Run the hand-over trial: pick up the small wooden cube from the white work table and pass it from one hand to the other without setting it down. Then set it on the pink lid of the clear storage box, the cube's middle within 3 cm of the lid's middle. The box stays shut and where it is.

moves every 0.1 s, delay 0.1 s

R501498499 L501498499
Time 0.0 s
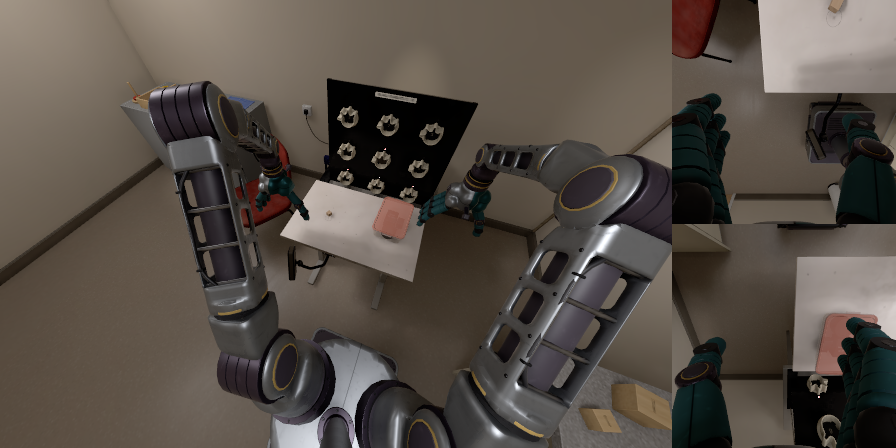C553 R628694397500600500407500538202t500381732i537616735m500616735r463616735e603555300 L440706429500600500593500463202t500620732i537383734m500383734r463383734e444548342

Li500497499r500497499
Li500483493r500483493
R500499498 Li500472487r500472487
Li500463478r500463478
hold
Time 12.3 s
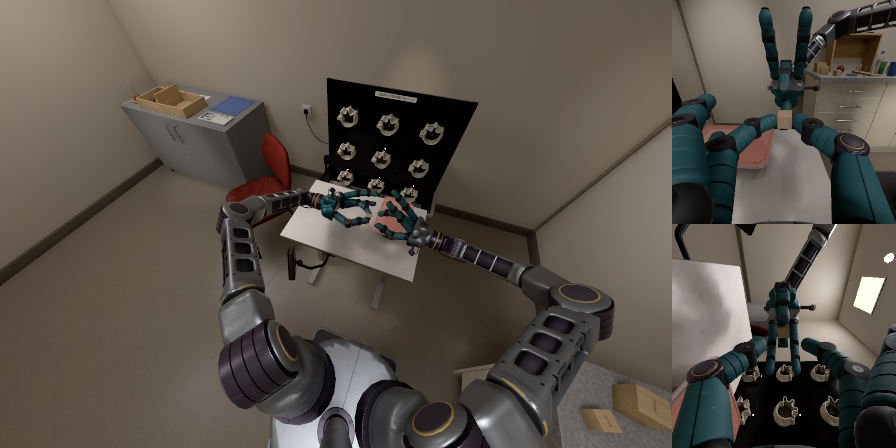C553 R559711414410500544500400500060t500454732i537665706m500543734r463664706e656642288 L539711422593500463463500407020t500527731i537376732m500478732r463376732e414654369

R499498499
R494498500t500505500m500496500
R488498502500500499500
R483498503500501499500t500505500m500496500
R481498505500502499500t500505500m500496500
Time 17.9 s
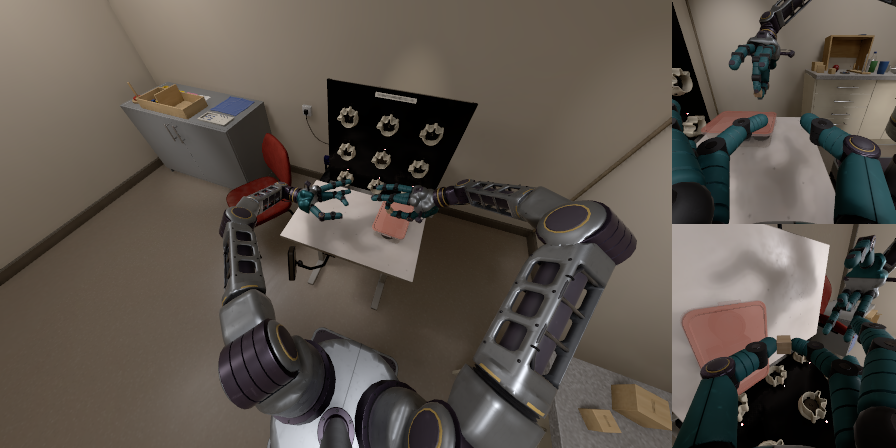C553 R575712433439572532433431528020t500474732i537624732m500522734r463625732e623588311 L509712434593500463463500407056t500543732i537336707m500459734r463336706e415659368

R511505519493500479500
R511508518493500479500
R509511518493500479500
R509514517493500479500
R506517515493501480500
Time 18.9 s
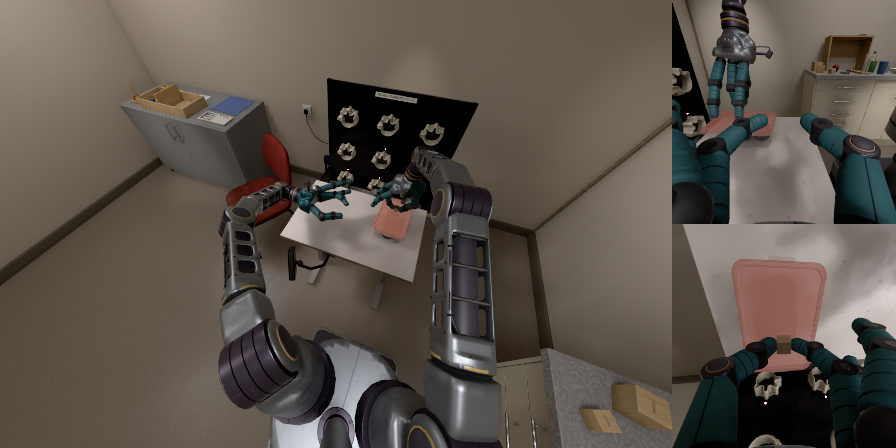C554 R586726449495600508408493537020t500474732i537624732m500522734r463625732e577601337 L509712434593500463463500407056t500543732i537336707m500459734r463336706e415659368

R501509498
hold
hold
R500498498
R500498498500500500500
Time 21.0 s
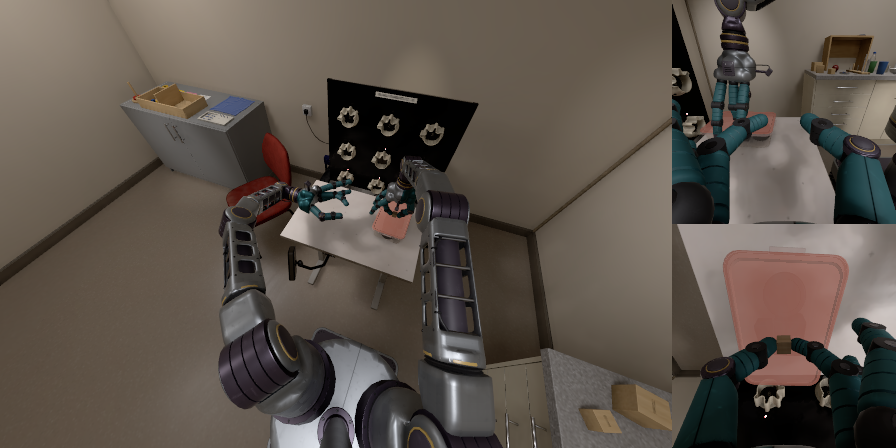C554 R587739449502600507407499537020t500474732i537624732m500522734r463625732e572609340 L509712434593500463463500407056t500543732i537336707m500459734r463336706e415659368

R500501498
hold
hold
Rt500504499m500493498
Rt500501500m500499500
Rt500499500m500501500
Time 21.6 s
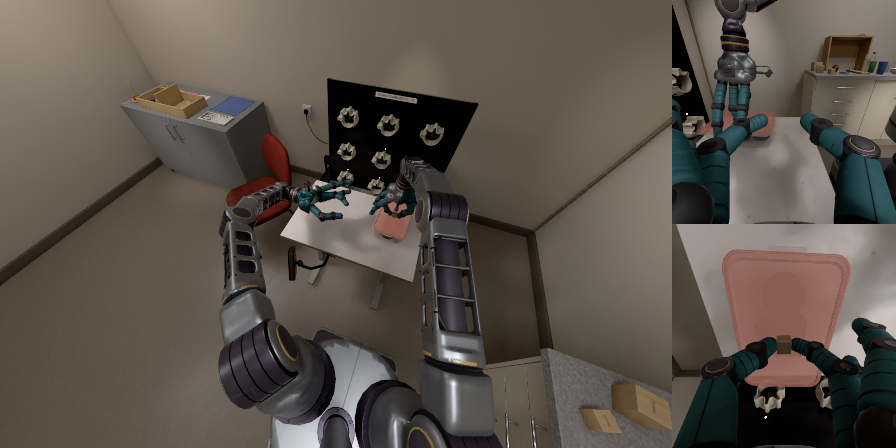C553 R587740449502600507407500537020t500475732i537624732m500523735r463625732e572610340 L510712434593500463463500407056t500543732i537336707m500459734r463336706e416659368

Rt500498500m500501500
Rt500497500m500502499
Rt500496500m500502499
Rt500490501i500517492m500509500r500516492
Rt500488501i500522488r500526485
Rt500487501i500522487r500526485
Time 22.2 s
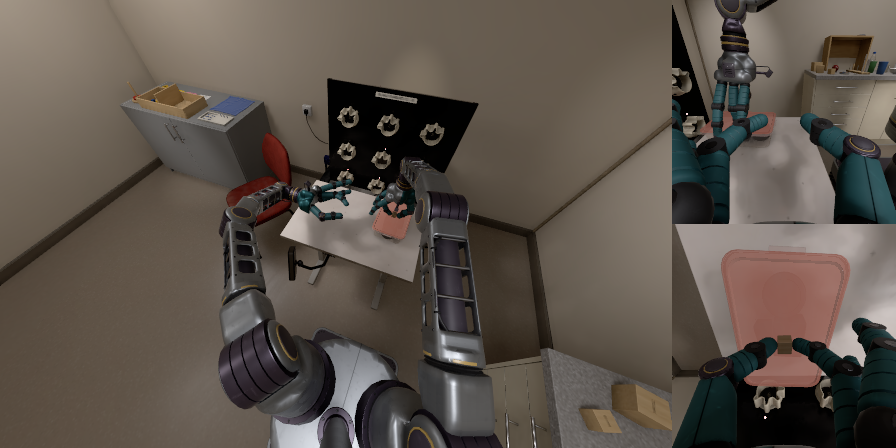C553 R587740449502600507407500537027t500473731i537627731m500527734r463627731e572610340 L510712434593500463463500407056t500543732i537336707m500459734r463336706e416659368

R501500497t500489501i500521486m500502500r500523484
R501494497t500487501i500517488m500504500r500515489
R501485497t500482501i500513490m500509500r500510492
R500470496t500489500i500507494m500509500r500505496
R498457494t500498500
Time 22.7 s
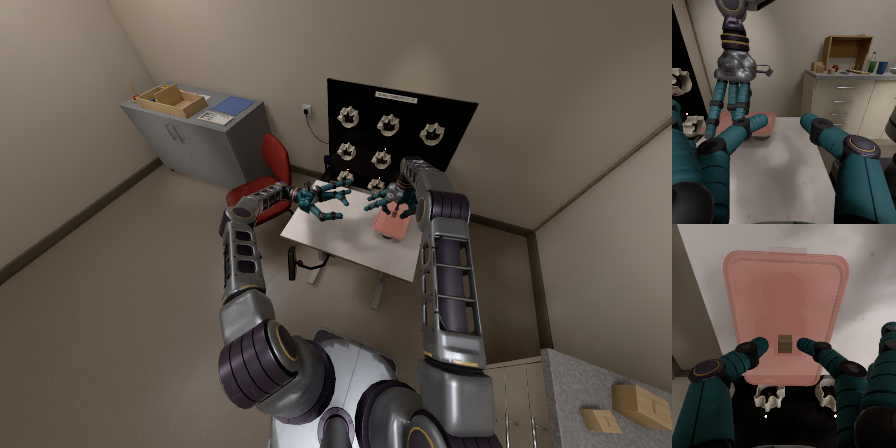C554 R587738449502600507407500537053t500455732i537660711m500537735r463662709e572608340 L509712434593500463463500407056t500543732i537336707m500459734r463336706e415659368

R496451490t500504500i500502498r500501499
R494452485e494470491
R494460483i500501499r500502498e493474491
R494471483
R496483486
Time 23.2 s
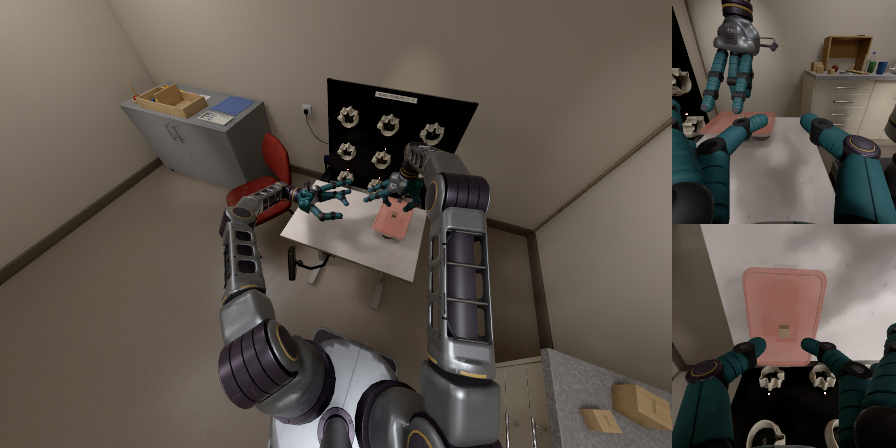C553 R584717444502600509407499537060t500454732i537664707m500543735r463662708e571587333 L509712434593499462462500407056t500543732i537336707m500459734r463336706e416659368

Rr500503497
hold
hold
Rr500504496
hold
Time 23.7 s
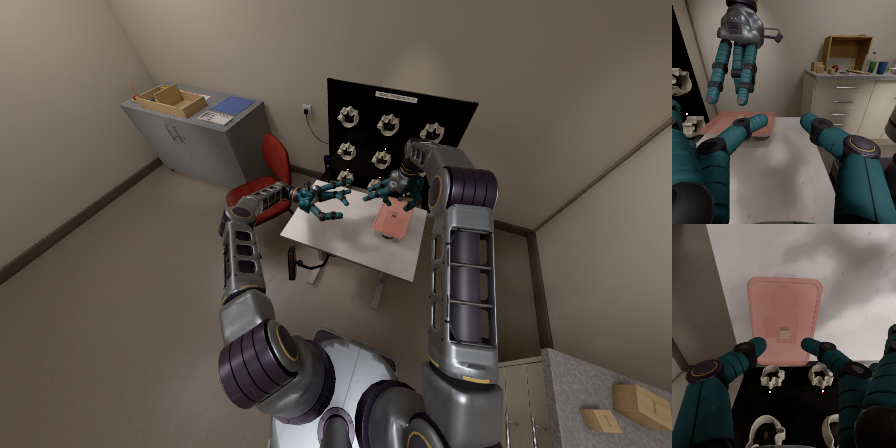C554 R583713441502600507407499537060t500454732i537664706m500543735r463661709e570583331 L510711434593500463463500407056t500543732i537336707m500459734r463336706e415659368

R501497498
R501497498
hold
hold
hold
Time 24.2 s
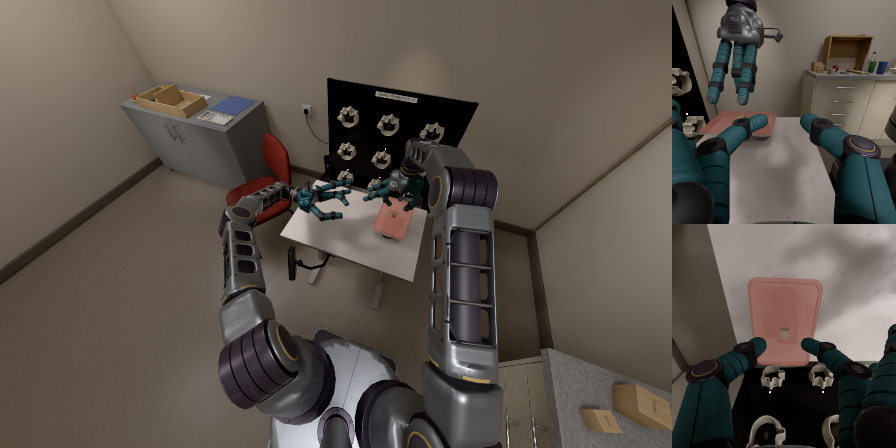C553 R583712441502600507407499537060t500454732i537664706m500543735r463661710e570583331 L509711434593500463463500407056t500543732i537336707m500459734r463336706e415659368

hold
hold
hold
hold
hold
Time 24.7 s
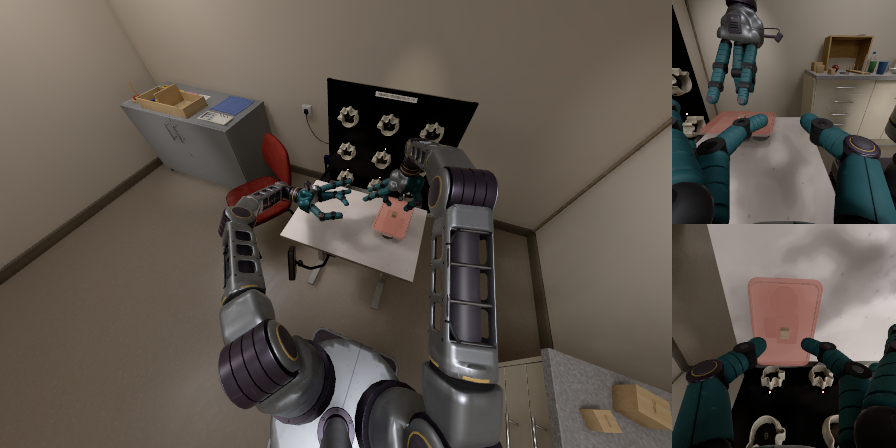C554 R583712441502600507407499537060t500454732i537664706m500543735r463661710e570583331 L509711434593500463463500407056t500543732i537336707m500459734r463336706e415659368

done
